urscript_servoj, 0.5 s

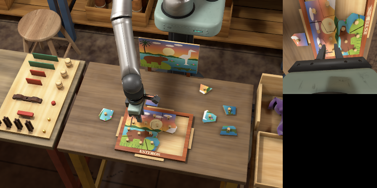R joints 34 60 45 82 -41 55 -70, 647 -50 60, 1 9 -100, 100 0 1, 28. Torso joints 587. Base. Camera 1502 222 1480, -55 -17 -81, -22 97 -5
servoj([0.5890, 1.0525, 0.7927, 1.4263, -0.7176, 0.9677, -1.2288])
rq_move(191)
set_torso([0.587])
set_base([0.000, 0.000, 0.0000])

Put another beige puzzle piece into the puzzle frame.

servoj([0.7098, 1.0679, 0.7593, 1.3533, -0.7473, 1.0203, -1.3307])
set_torso([0.588])
